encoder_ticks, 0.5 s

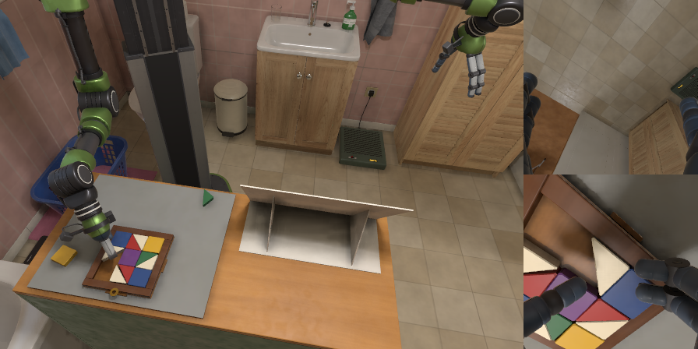R joints 13 1 99 20 -63 149, 539 -288 46, 3 0 -100, -96 -26 -3, 39, tips 0 -29 129, 12 28 131, -12 28 131. L joints 45 90 1 -29 -110 -48, 546 752 388, 10 11 -99, -99 0 -10, 126, tips 0 75 145, 12 -74 147, -12 -74 147. Torso joints 755. Base. Camera 1108 -77 897, -60 26 -75, 36 93 3
2193,2063,3175,2275,1329,3742,39,0,-29,129,12,28,131,-12,28,131,2558,3066,2062,1718,791,1502,126,0,75,145,12,-74,147,-12,-74,147,755,0,0,2048

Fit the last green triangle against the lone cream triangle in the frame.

2035,2016,3266,2322,1235,3663,39,0,-28,129,12,28,131,-12,28,131,2558,3066,2063,1718,791,1502,126,0,75,145,12,-74,147,-12,-74,147,755,0,0,2048
